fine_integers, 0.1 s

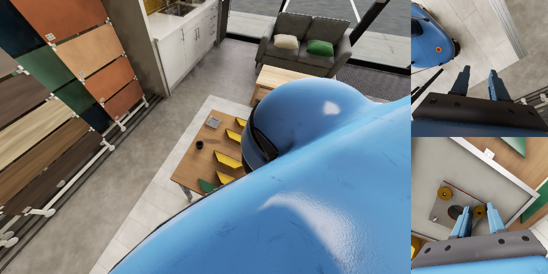R -9 -721 86, 0 0 -100, -91 42 0, 34. L 90 532 31, 0 0 -100, 38 93 0, 40. Base. Camera 83 -46 854, 41 -36 -84, -66 -75 0
-922,-72131,8560,16905,-26460,4,3398,9023,53184,3088,-6045,-30820,-25,4012,0,0,0

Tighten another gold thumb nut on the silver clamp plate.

-922,-72130,8560,16852,-26494,10,0,9030,53189,3085,-6044,-30819,-24,4012,9,7,1
